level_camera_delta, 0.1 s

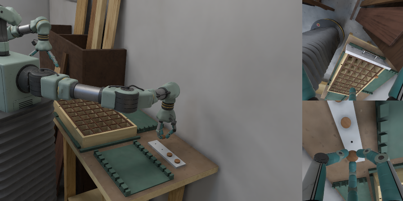R 130 629 1146, 0 100 0, -98 0 19, 22, tips 0 -19 146, 15 9 146, -18 10 146. L -614 450 1577, 0 100 0, 0 0 100, 142, tips 0 109 127, 95 -55 129, -95 -55 129. Base. Camera 715, 4 37 93, 99 -11 0

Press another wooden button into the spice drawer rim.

R473472526500500500485t500512495i485492492m514491492 L500500500t500500500i501499499m499499499 B500500500
